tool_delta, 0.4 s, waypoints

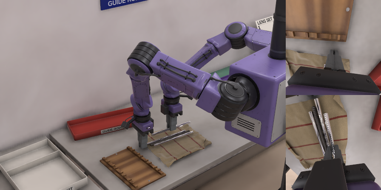R 105 974 1566, 0 100 -1, -51 1 86, 12. L -20 997 1464, 0 100 0, -51 0 86, 4. Base. Camera 1815, -1 46 89, 100 2 0

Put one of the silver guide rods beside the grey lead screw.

R500500499500500500495 L479499500500500500503 B500500500
